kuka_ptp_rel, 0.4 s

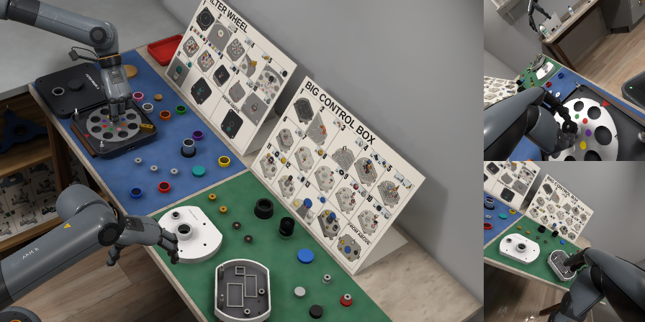R joints 73 121 -59 120 -77 60 -156, 465 -317 1073, 0 0 -100, 100 0 0, 96, tips 17 -13 122, 29 106 123, 6 107 125, -18 107 121. L joints 93 87 -97 100 141 -59 -69, 539 275 922, 0 0 -100, -12 99 0, 11, tips 17 -27 123, 25 -64 125, 6 -45 63, -13 -42 57. Torso joints 574. Base. Camera 290 -1117 2180, 30 64 -71, 93 -35 8

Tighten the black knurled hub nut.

R: PTP_REL {A1 0.12, A2 0.02, A3 0.12, A4 -0.04, A5 0.10, A6 0.21, A7 -0.02}
L: PTP_REL {A1 -1.57, A2 -10.57, A3 3.04, A4 -12.66, A5 2.39, A6 -20.59, A7 -25.31}
L: GRIP(0.0)
SET_torso({t1 -1.2})
